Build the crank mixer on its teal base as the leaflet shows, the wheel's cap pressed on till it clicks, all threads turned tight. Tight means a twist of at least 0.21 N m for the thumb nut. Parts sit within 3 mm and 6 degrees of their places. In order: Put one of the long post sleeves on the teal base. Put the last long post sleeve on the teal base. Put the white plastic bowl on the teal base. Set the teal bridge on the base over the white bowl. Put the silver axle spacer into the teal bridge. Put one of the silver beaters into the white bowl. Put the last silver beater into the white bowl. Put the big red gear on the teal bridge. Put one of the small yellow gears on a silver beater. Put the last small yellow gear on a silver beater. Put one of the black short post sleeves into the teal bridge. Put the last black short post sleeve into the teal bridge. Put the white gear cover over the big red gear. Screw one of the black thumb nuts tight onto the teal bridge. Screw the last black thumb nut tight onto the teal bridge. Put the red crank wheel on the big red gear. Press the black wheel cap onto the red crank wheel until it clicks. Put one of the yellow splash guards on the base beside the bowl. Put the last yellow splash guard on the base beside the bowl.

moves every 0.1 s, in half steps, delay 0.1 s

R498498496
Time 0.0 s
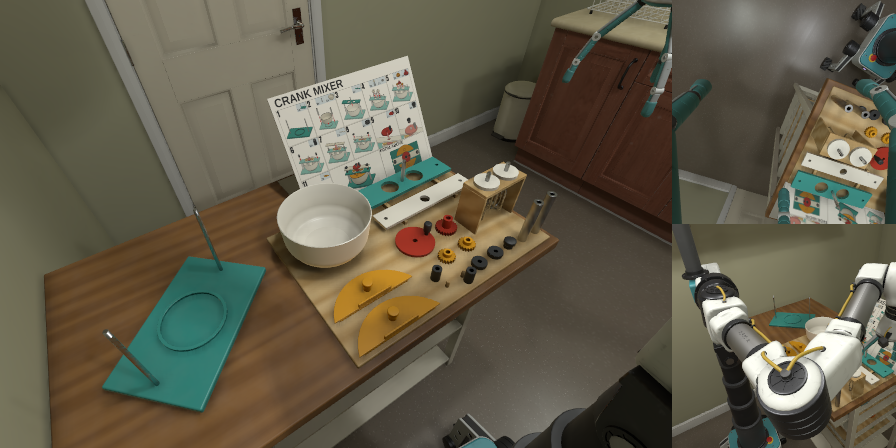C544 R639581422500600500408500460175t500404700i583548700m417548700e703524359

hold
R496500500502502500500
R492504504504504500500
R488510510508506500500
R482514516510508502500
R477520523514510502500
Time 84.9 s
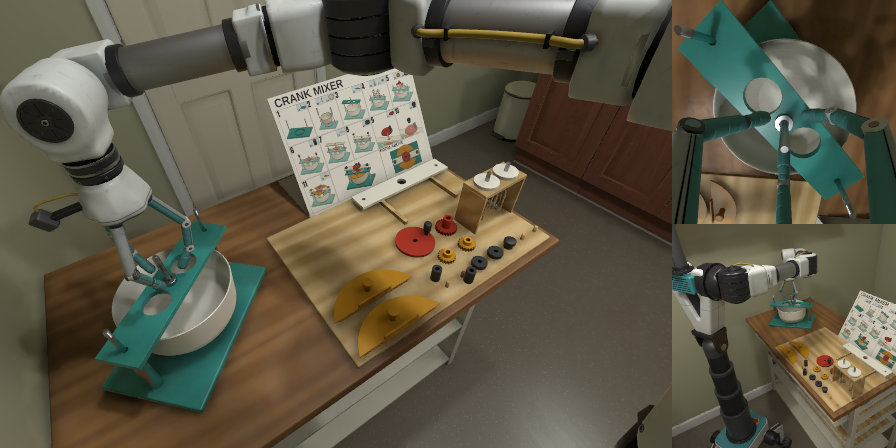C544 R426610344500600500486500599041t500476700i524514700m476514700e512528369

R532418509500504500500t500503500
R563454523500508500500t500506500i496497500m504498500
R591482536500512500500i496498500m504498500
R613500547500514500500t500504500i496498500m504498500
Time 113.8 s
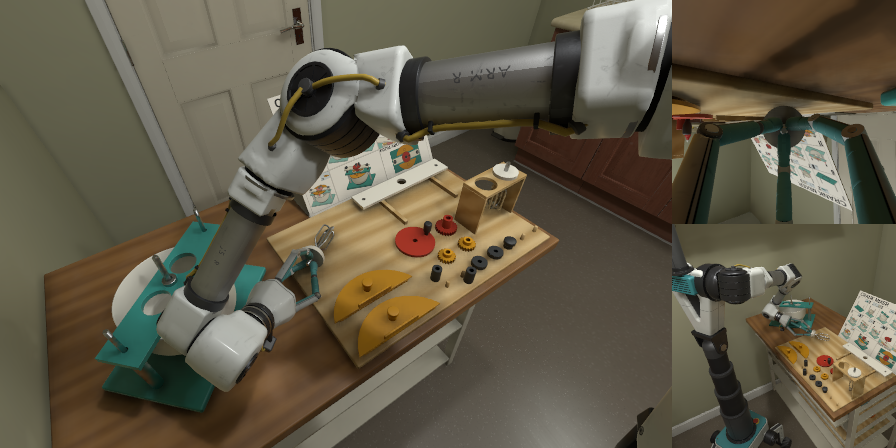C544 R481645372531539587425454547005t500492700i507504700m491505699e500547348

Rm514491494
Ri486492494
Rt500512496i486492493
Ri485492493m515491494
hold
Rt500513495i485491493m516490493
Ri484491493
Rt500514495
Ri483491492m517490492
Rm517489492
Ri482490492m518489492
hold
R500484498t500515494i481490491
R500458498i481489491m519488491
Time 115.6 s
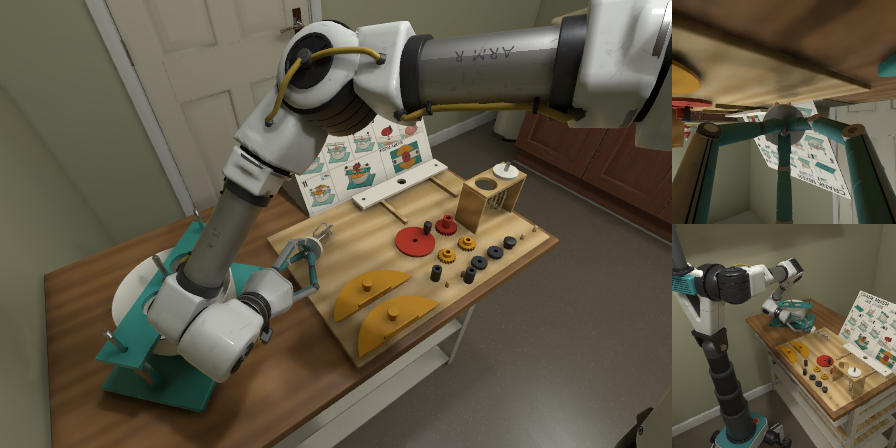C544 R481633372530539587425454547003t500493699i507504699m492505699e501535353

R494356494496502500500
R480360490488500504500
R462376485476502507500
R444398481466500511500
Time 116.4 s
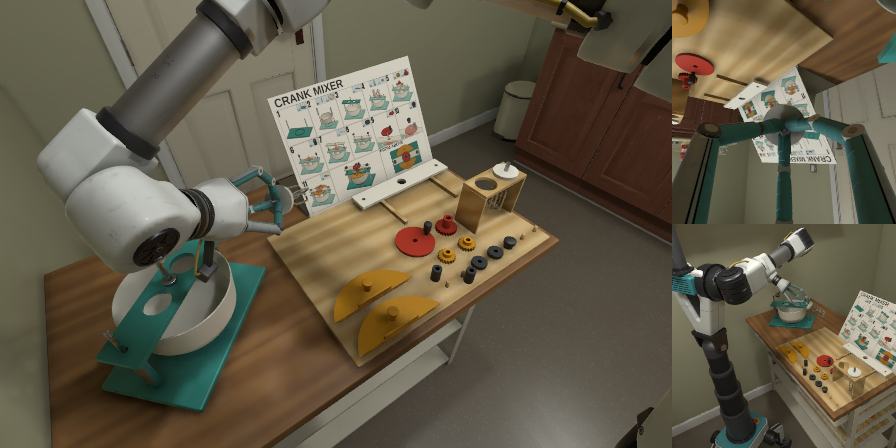C544 R470599368527561574429461558003t500493699i506504699m492505699e509507363

R427432478454500517500
R427434478454500517500
R427434478454500515500
R427436480454500515500
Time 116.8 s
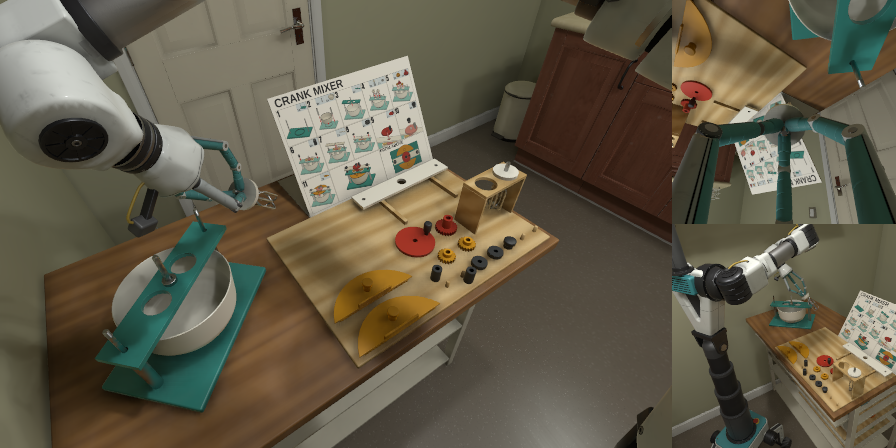C544 R455588363519583552432472568003t500493699i506504699m492505699e516502369

R427436480454500515500
R427436480452500517500
R429438480452498517500
R429438480454498517500
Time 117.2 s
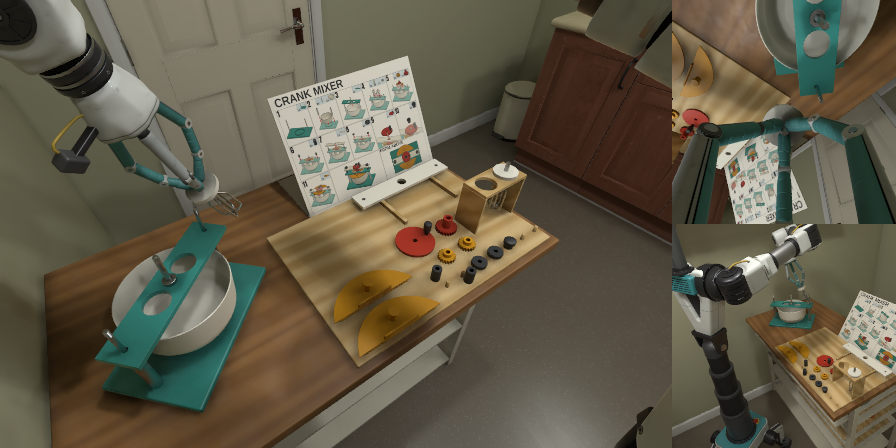C544 R442579359511595528435485574003t500493699i506504699m492505699e517502371

R436448482458500517500t500515495i480489491m520488491
R444460483464500515500
R460494487474500511500
R476538493
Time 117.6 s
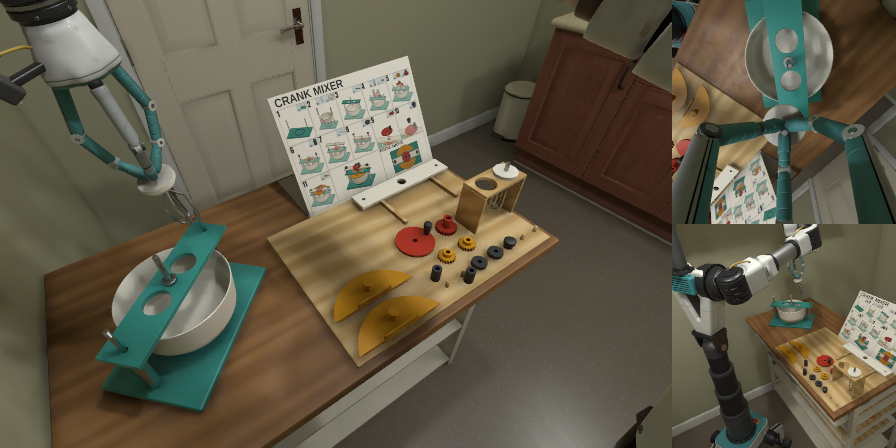C544 R431571355502600505435497576003t500493699i506504699m492505699e516504371

R490568494494500502500
R498578496
R502560496
R504536496500500502500
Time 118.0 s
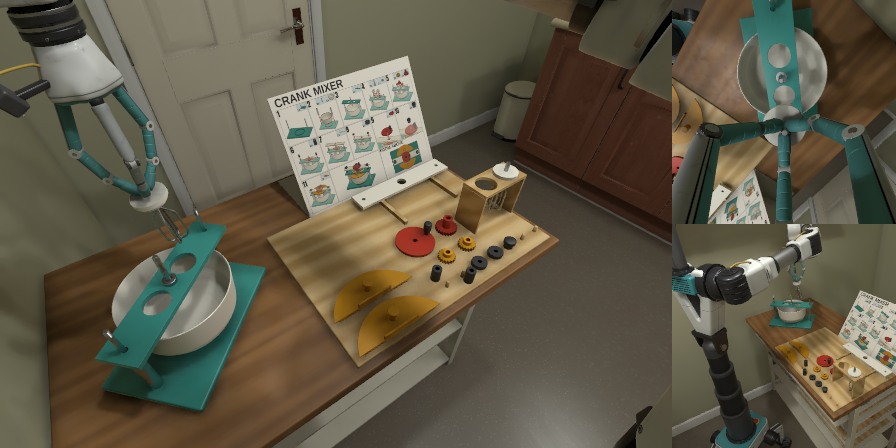C544 R428580354500600500435500576003t500493699i506504699m492505699e516509371

hold
hold
hold
hold
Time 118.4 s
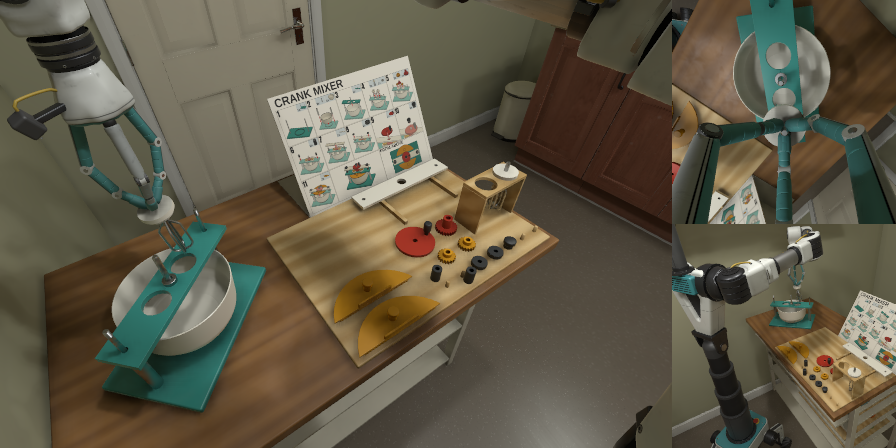C544 R428585354500600500435500576003t500493699i506504699m492505699e516512372

R500494498492500502500
R502492500484500506500
R502492502478500509500
R504492502476500509500
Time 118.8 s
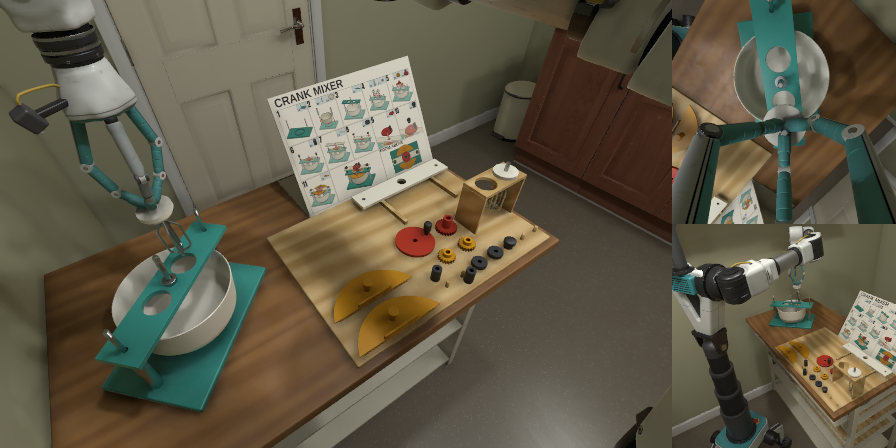C544 R428584354497600494435503576003t500493699i506504699m492505699e519514375

hold
R502496498490500502500
R500496496
hold
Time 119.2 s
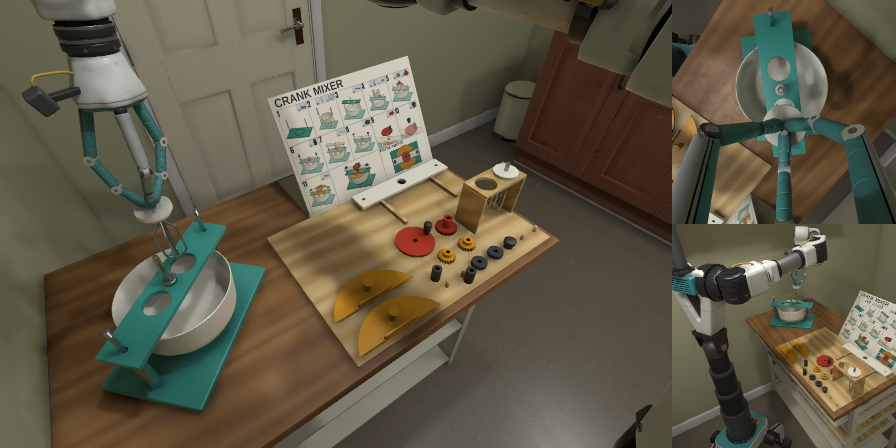C544 R428584354495599486435507576003t500493699i506504699m492505699e521515377

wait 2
R502500496
R502504496
R502510496502500502500
R502512498
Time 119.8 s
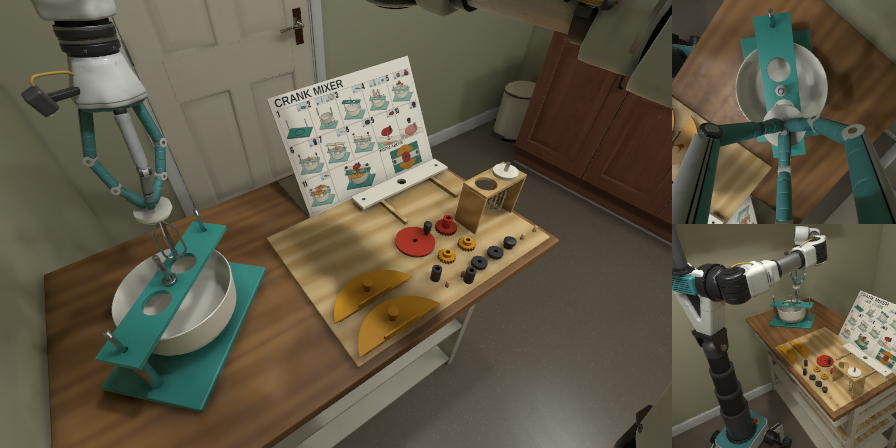C544 R428584354495599486435507576003t500493699i506504699m492505699e520516377

R504512498500500504500
R504512498
R504512496
R502512496
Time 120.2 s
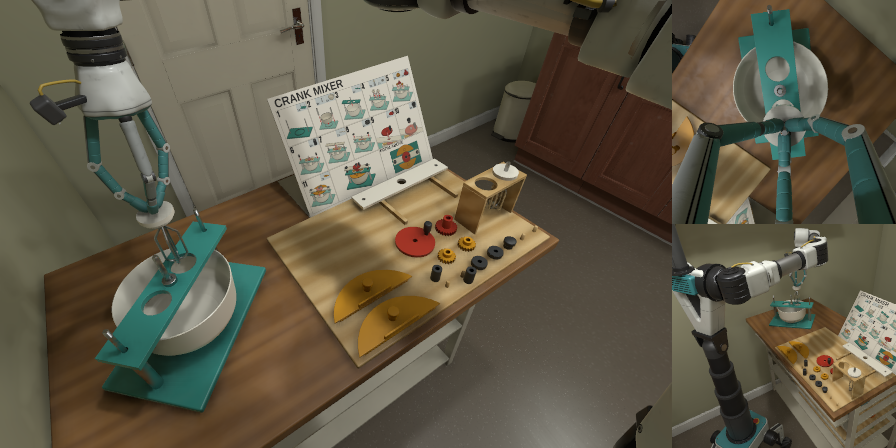C544 R428587354493599486435506576003t500493699i506504699m492505699e522517378

R502512496
R502512496
R502512498
R502512498
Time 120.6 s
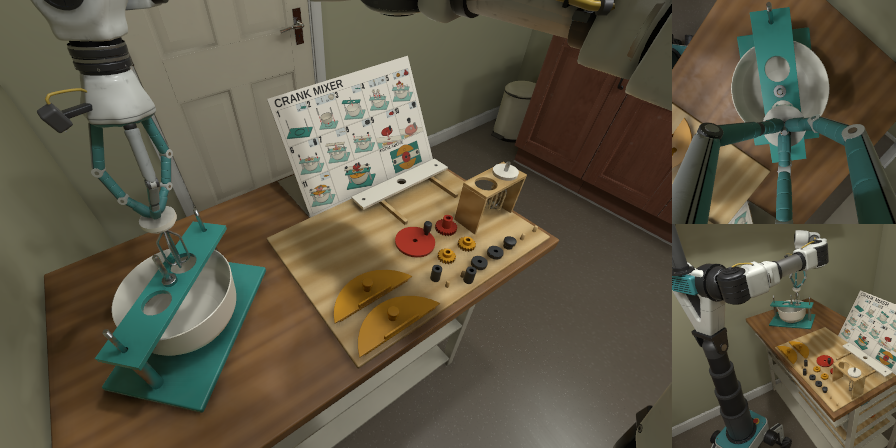C544 R428589354493599486435506576003t500493699i506504699m492505699e522519378

R502512498
R502512496
R502512496
R500512496
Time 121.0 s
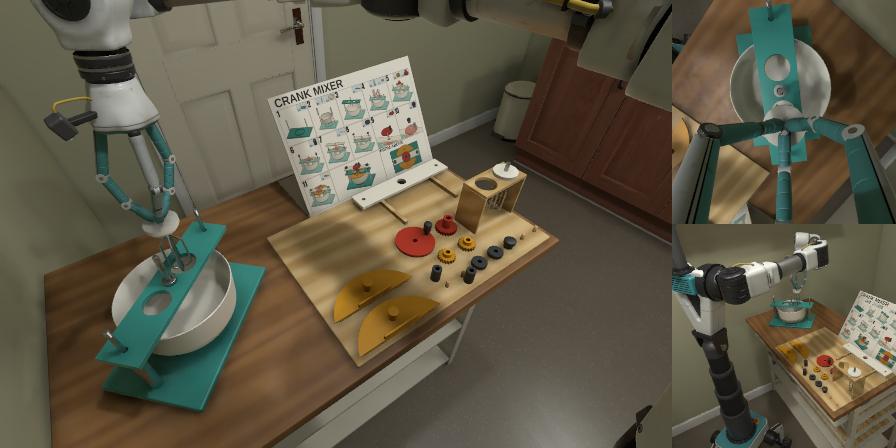C544 R428592354493599486435506576003t500493699i506504699m492505699e522519378

R500512496
R500512496
R502512496
R502510498
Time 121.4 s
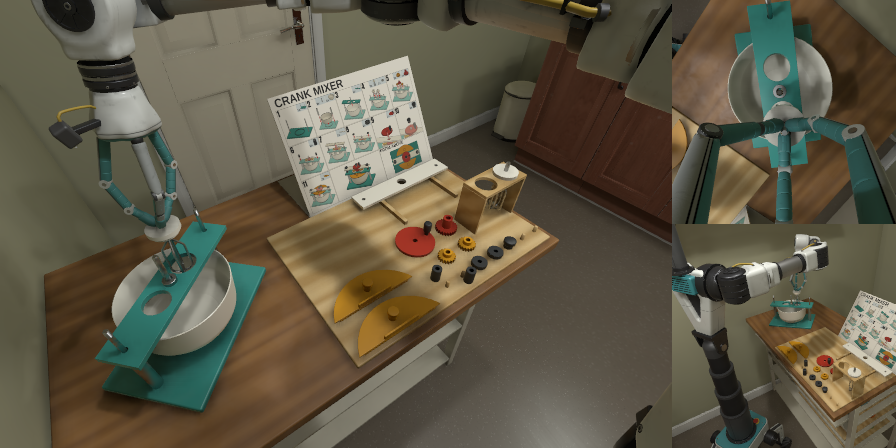C544 R428594354493599486435506576003t500493699i506504699m492505699e522521378

R502510498t499514495i480489490m521487490
R502510498
R502512496
R502512496
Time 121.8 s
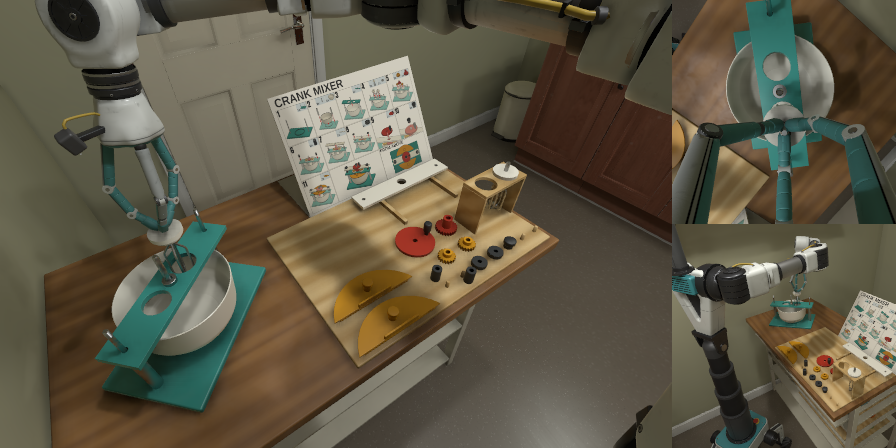C544 R428596354493599486435506576003t500493699i506504699m492505699e522522378

R502512496
R502512498
R502512498
R502512498
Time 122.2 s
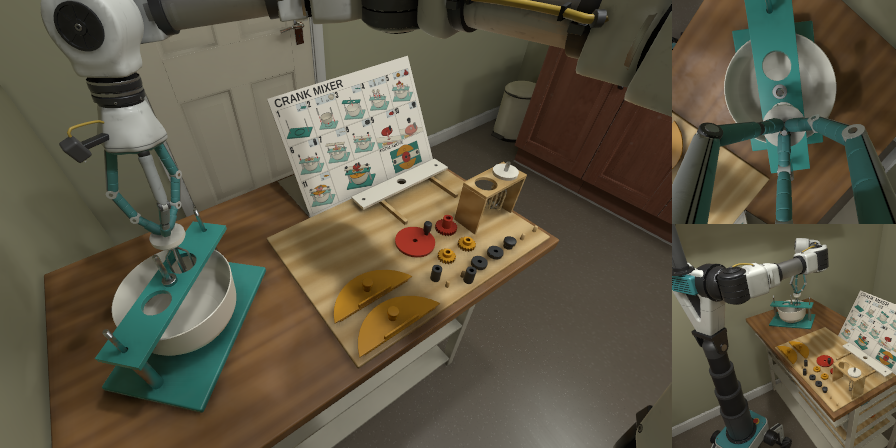C544 R428599354493599486435506576003t500493699i506504699m492505699e522523379

R500512496
R500512496
R502512496
R502512496
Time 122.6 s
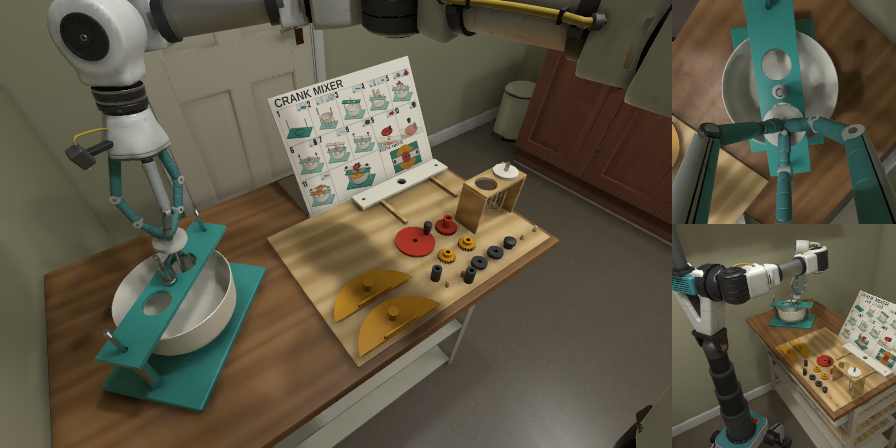C544 R428602354493599486435506576003t500493699i506504699m492505699e522525378

R502512496
R502512496
R500512496
R502512498
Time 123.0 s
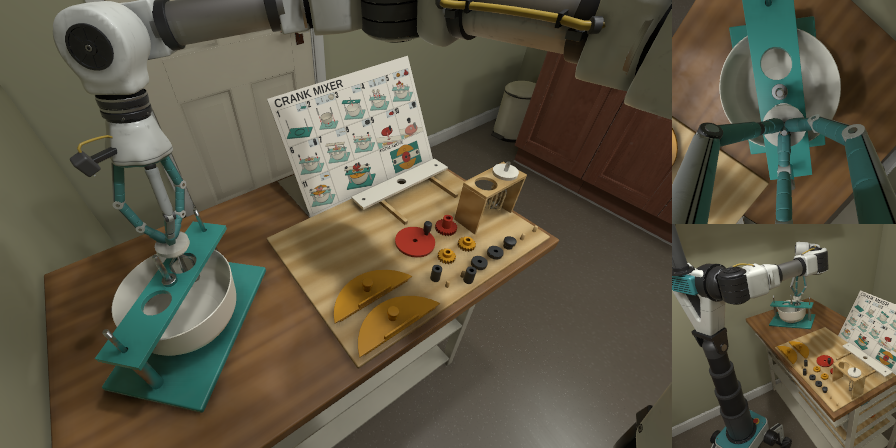C544 R428604354493599486435506576003t500493699i506504699m492505699e522526378

R502512498
R502512498
R502510496
R502510496
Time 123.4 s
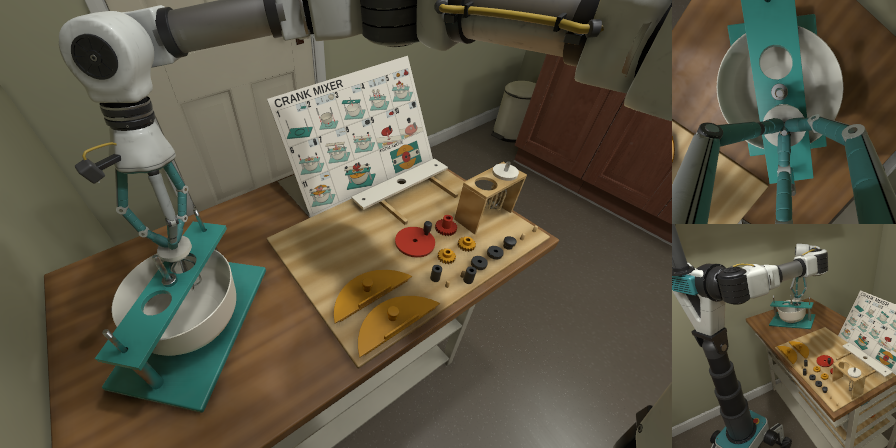C544 R428607354493599486435506576003t500493699i506504699m492505699e522527378

R502512496
R502510496
R500506498
hold
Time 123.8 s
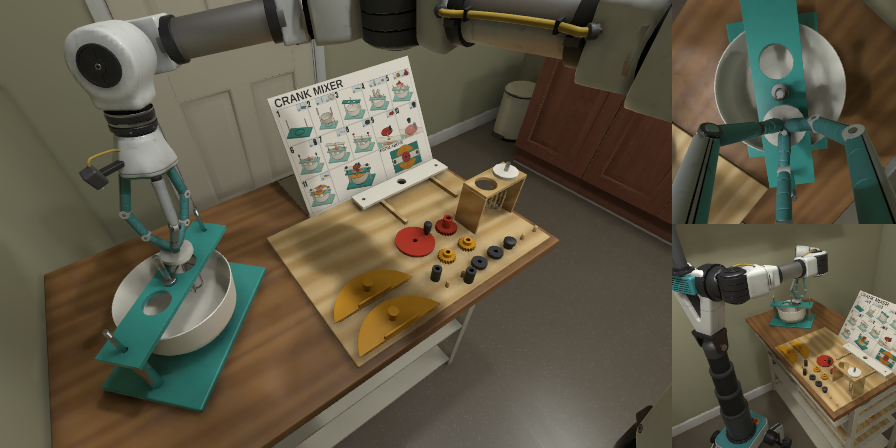C544 R428609354493599486435506576003t500493699i506504699m492505699e521528378

hold
R502498496
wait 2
R502500498
R502506498t499514495i481489491m522488490
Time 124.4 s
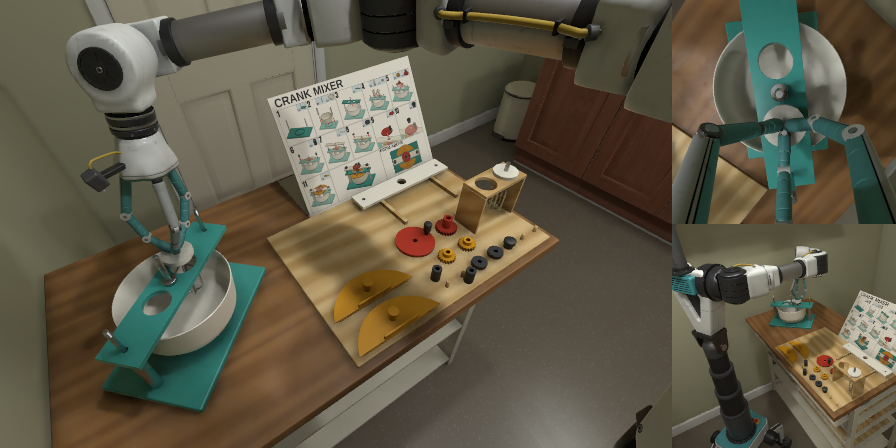C544 R428610354493599486435506576003t500493699i506504699m492505699e521528378

R502510498500500498500
R502512496
R502510496
R502510496
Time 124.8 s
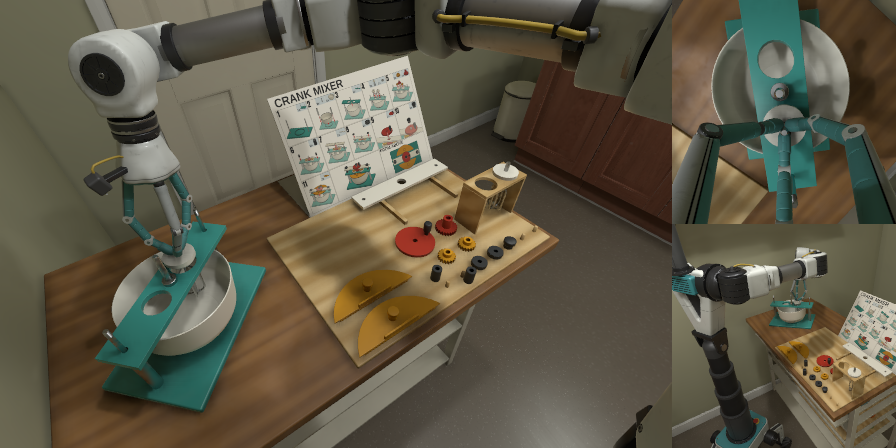C544 R428612354494599486435507576003t500493699i506504699m492505699e521529378

R502510498
R502512498
R500512496t499510496i487492494m516491493
R500510496t500503499i496498498m505497498
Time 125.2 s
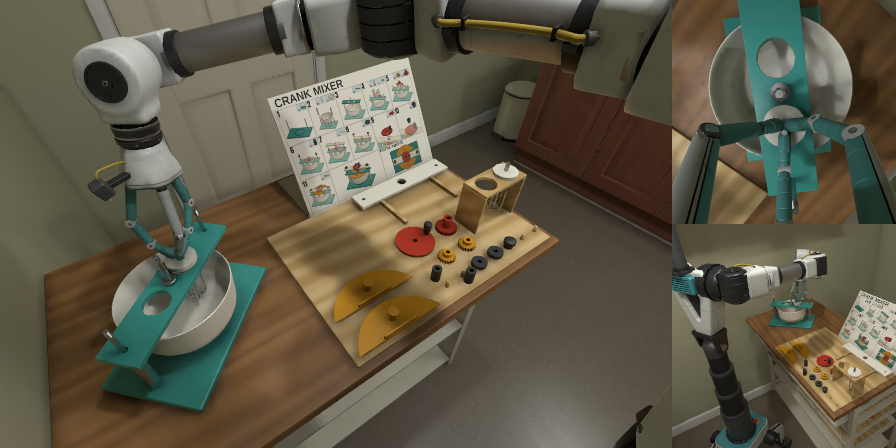C544 R428614354494599486435507576003t500493699i506504699m492505699e521531378

Rt500499500i501500500m499500500
Rt500499500i501501500m499501500
Rt500498500i501501500m498501500
Rt500498500i501501500m498501500
Rt500493500i505503500m495503500
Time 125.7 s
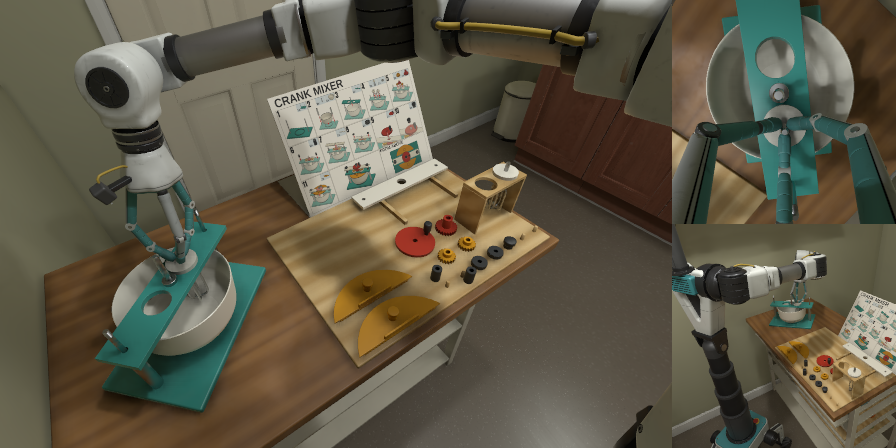C544 R428615354494599486435507576009t500491699i509506699m490507699e521531377

Rm496502500
Rt500495500i504502500m498501500
R502492496
R502470496i501500500
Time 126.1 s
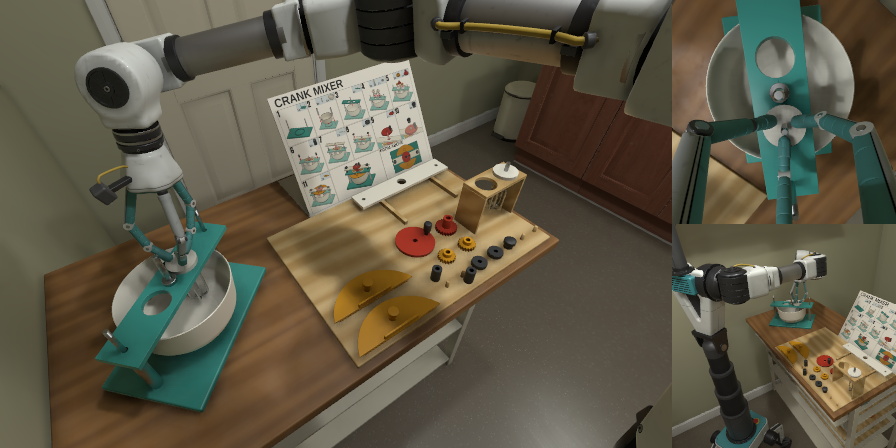C544 R428615354494599486435507576020t500484699i513508699m486509699e521531377

R504442498
R508412500
R520400504500502500500t500499500i501500500m499500500
R548418515500508498500e545454535
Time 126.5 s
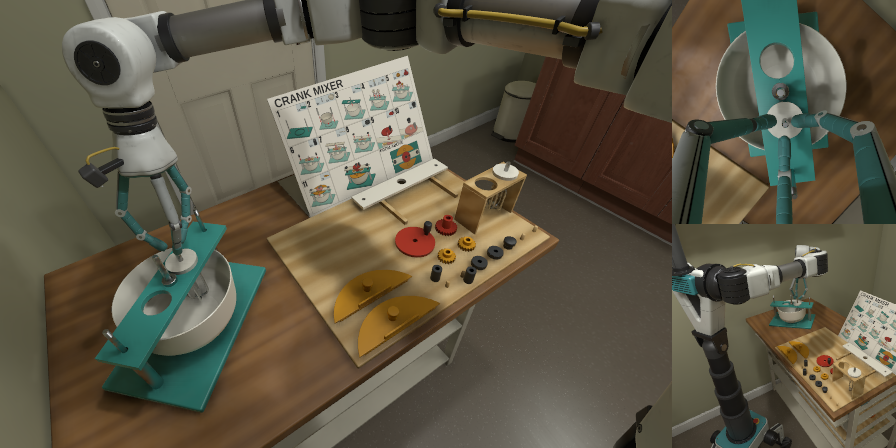C544 R429604354494599486435507576020t500483699i514508699m486509699e522526379

R579448526502512498500
R607478537502516498500
R623496543502518498500
R631504547502520496500
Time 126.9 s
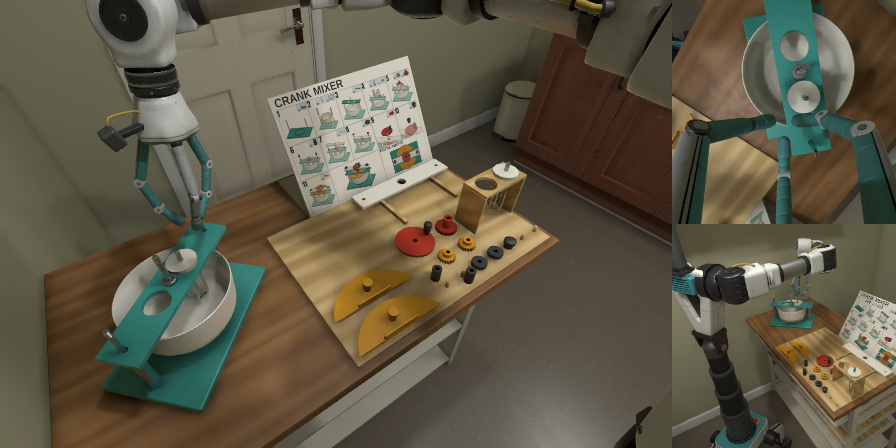C544 R441598359493599487440506580022t500483699i515508699m485509699e532521386

R631508547502520496500
R631508545502520494500
R631508545502520496500
R631506545502520496500
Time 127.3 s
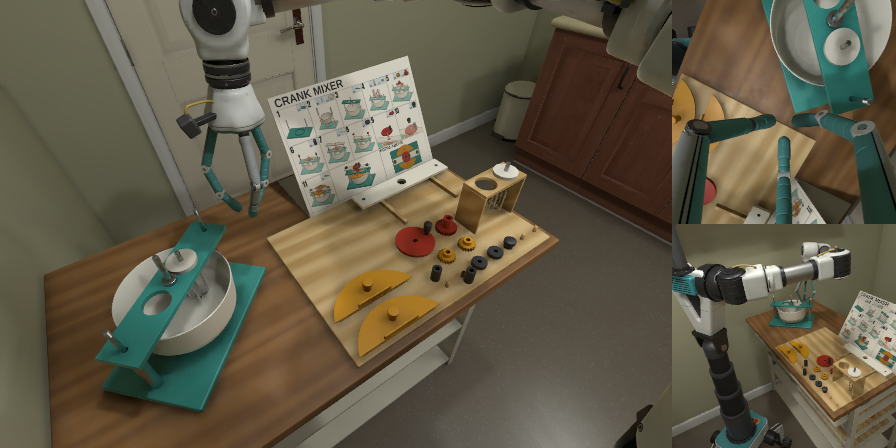C544 R466599368493599490451506587022t500483699i515508699m485509699e557521397

R629506545502520496500
R629506545502520494500e626502519
R629508545502520494500e632502513
R631508545502520496500
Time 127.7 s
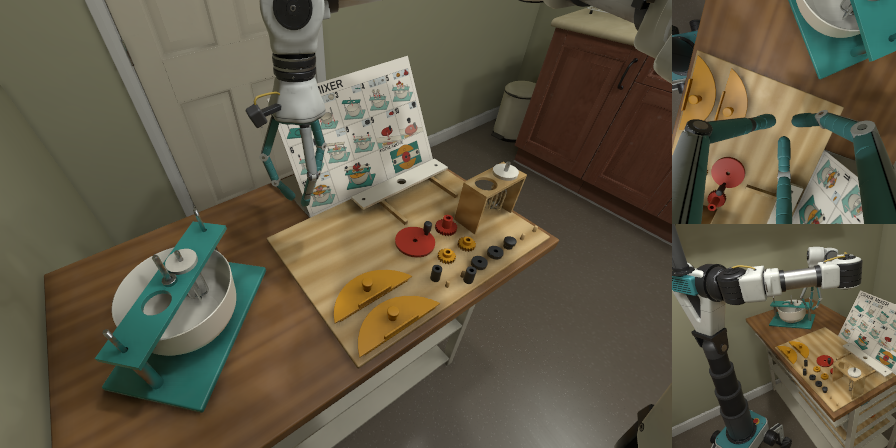C544 R488601376494599492462505592022t500483699i515508699m485509699e579522401

R631508545502520496500
R631508547504520496500
R629508547504520496500
R629508545502520496500
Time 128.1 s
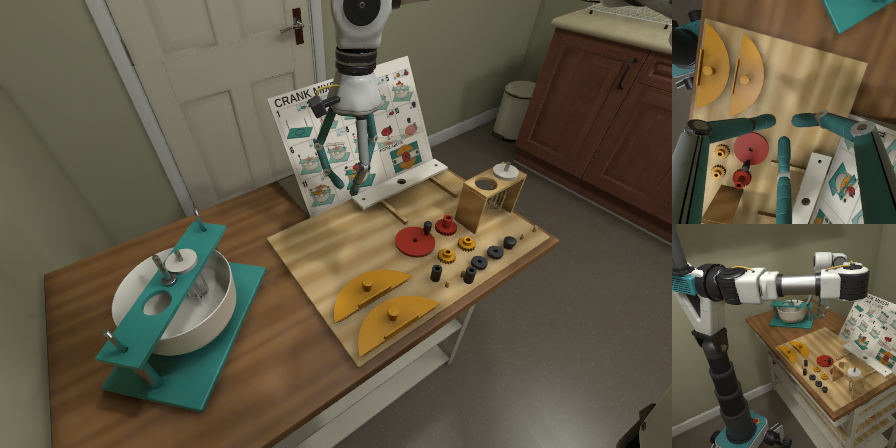C544 R507602383494600494472505596022t500483699i515508699m485509699e596523400

R631508545502520496500
R631506545502520496500
R631506545504518496500
R629506547504518496500e621516441
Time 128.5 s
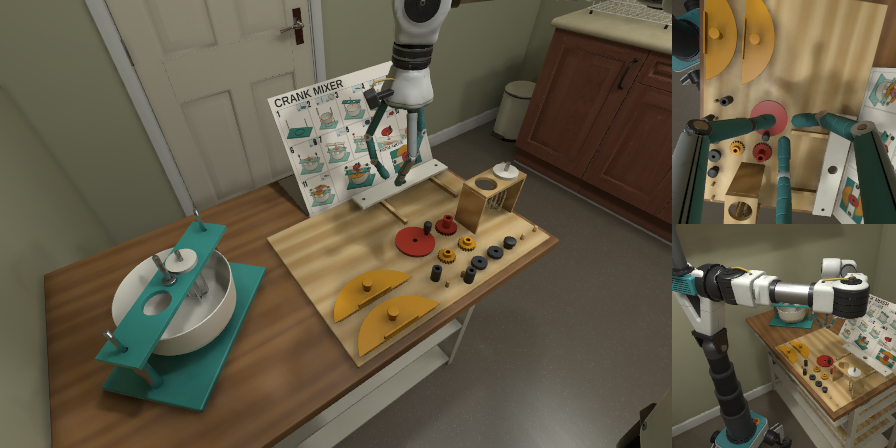C544 R529604391495600495483504599022t500483699i515508699m485509699e619525395

R629508547504520496500e616520435
R629508547502520496500
R629508545502520496500
R629508547502520496500
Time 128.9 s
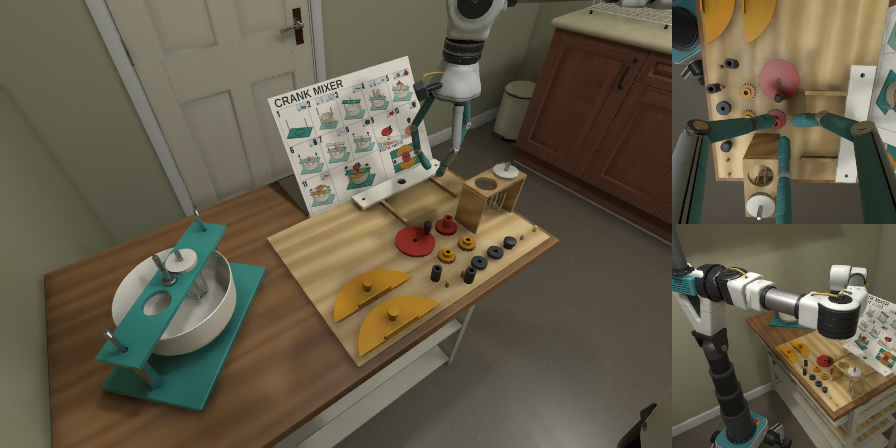C544 R551606399496600497494503600022t500483699i515508699m485509699e638528384

R631508545502520496500e586514424
R631506547504520496500
R629508545504520496500
R623506545504520496500
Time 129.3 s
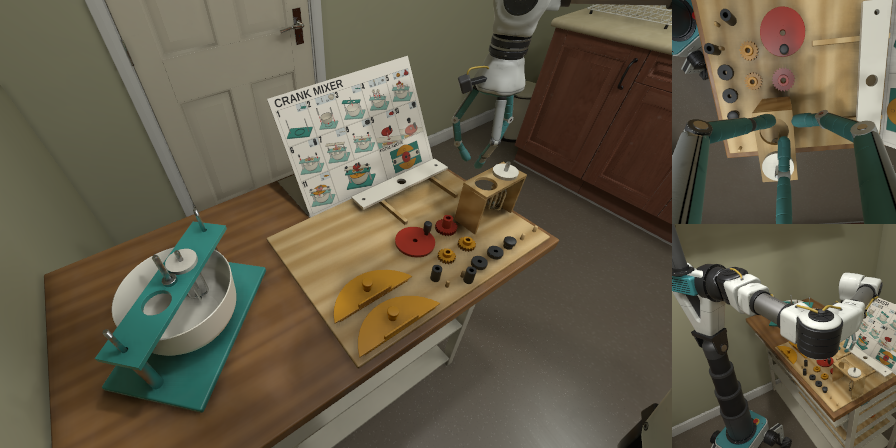C544 R573607407498600499506501600022t500483699i515508699m485509699e653530371

R611510539502518496500e547506443
R585516530502512496500
R554524519502508498500
hold
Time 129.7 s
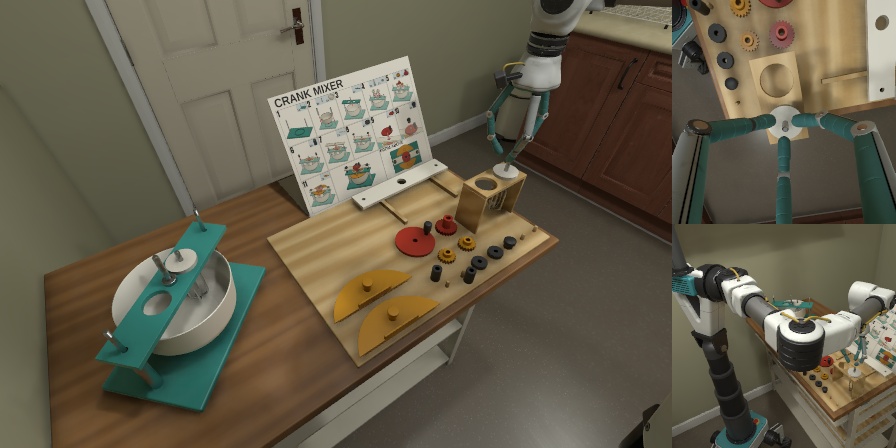C544 R591610414499600500515500599022t500483699i515508699m485509699e662531361

R508510502
hold
hold
hold
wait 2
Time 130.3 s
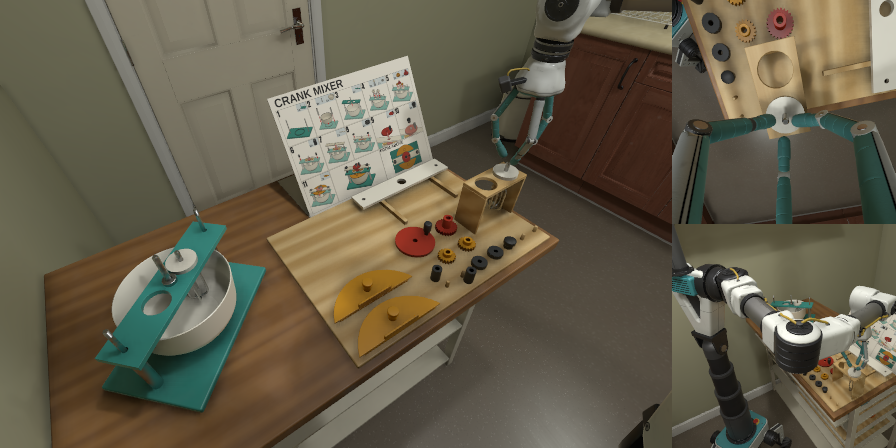C544 R593612415500600500517500599022t500483699i515508699m485509699e663531359

R496498498
hold
R496498498
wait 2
R498508500
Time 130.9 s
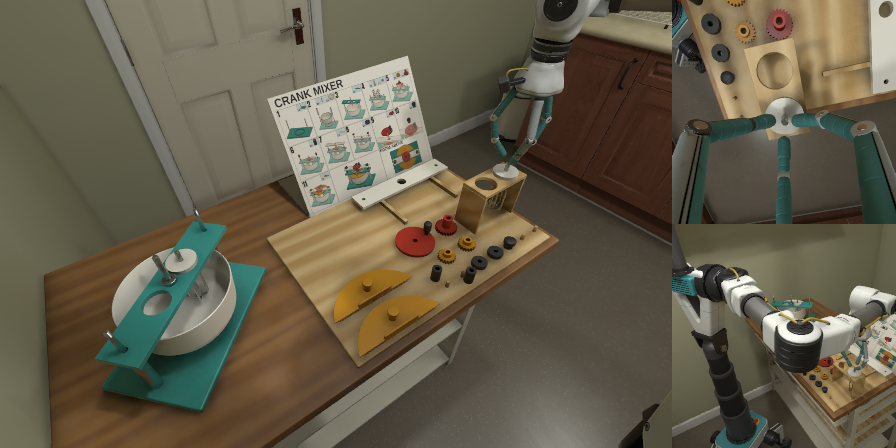C544 R593612415500600500517500599022t500483699i515508699m485509699e663531359

R496518500
R496528500
R498530498t500503500i498499500m502499500
R498522498t500505500i496498500m504498500
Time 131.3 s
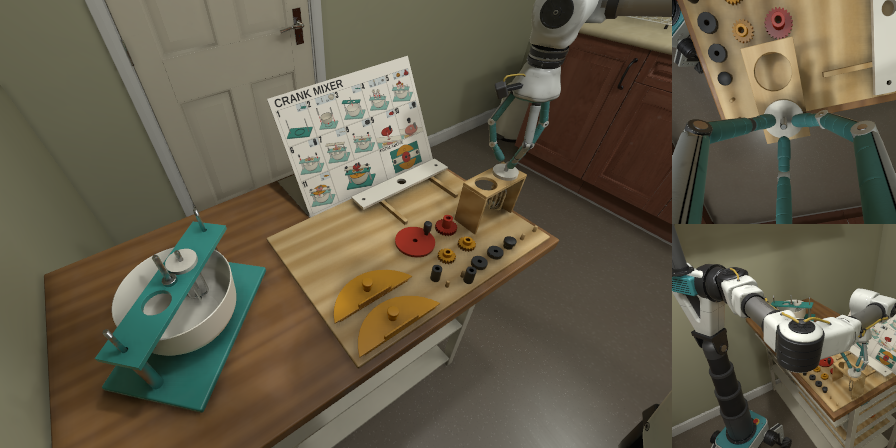C544 R592615415500600500517500599022t500483699i515508699m485509699e663531360

R498512498t500505500
R498504498t500505500i496498500m504498500
Rt500505500i496498500m504497500
Rt500505500i496498500
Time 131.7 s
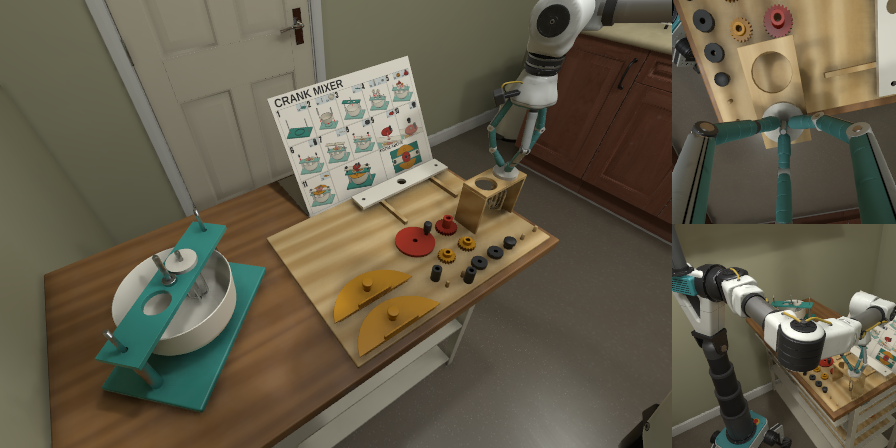C544 R592618415500600500517500599011t500489700i510506699m490506699e662531360

Rt500501500i496498500m504497500
Rt500501500i500499500m501499500
Rt500506497i494496497m506496497
Rt500511496i489493495m512493495
Rt500514495i485492493m516491493
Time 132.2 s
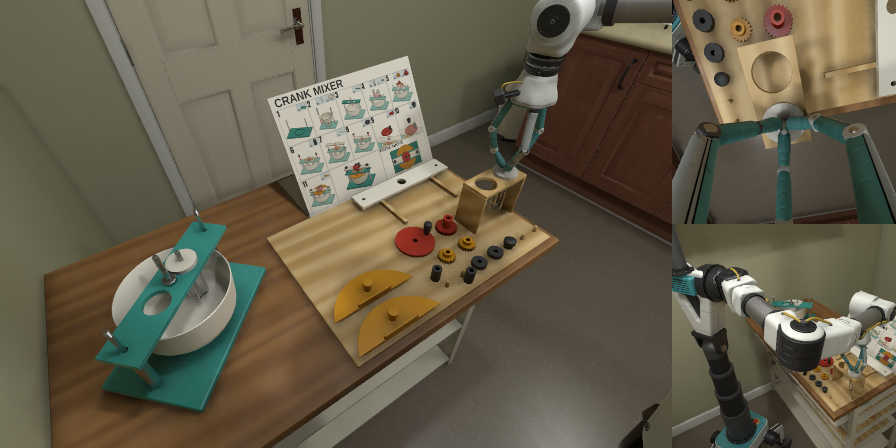C544 R592618415500600500517500599005t500491699i508504699m492505699e662531360

Rt500512496
Rm515490493
R498482498
R498456498e502502498
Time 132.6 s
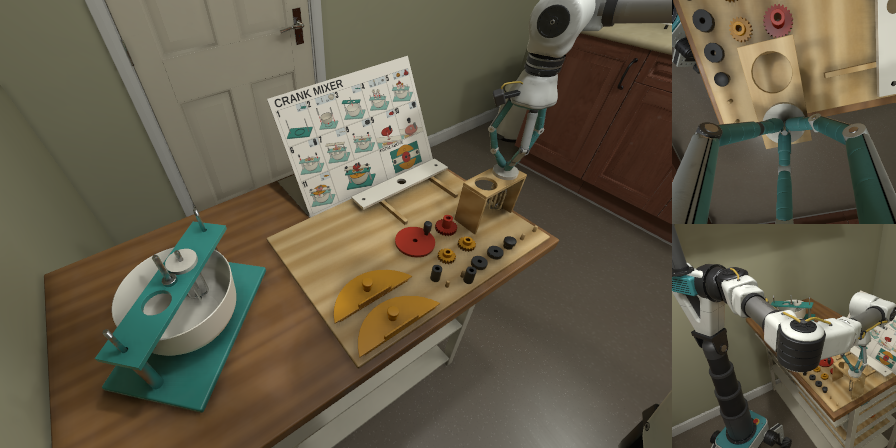C544 R592618415500600500517500599004t500493699i507504699m492505699e662531360

R498422498e504500496
R498388496e504496496
R498366496e496492504
R496356494e490486512
